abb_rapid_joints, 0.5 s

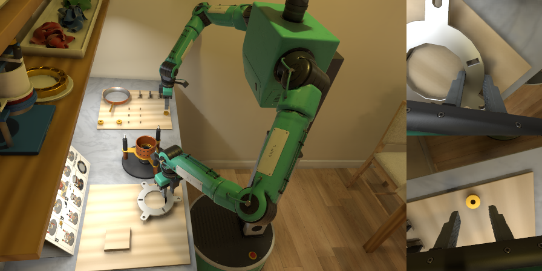R joints 56 63 -99 109 59 -60 -120, 424 -343 80, -1 0 -100, 6 100 0, 44. L joints 30 42 -68 102 44 -78 -4, 449 212 37, 0 0 -100, -87 -50 0, 28. Torso joints 901. Base. Camera 562 965 1015, -21 -73 -65, -98 15 14
T_ROB_R: MoveAbsJ [55.6,62.5,-98.8,109.3,58.7,-60.2,-120.0], vmax, fine, tool0;
T_ROB_R: g_MoveTo 44.4;
T_ROB_L: MoveAbsJ [30.2,41.9,-67.8,101.7,44.2,-77.7,-4.3], vmax, fine, tool0;
T_ROB_L: g_MoveTo 27.8;
Set_torso [901.0];
Set_base [0.0,0.0,0.0];

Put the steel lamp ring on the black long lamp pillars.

T_ROB_R: MoveAbsJ [52.2,59.7,-100.1,103.5,56.5,-55.3,-123.6], vmax, fine, tool0;
T_ROB_L: MoveAbsJ [30.2,41.9,-67.8,101.8,44.3,-77.8,-4.3], vmax, fine, tool0;
T_ROB_L: g_MoveTo 18.0;
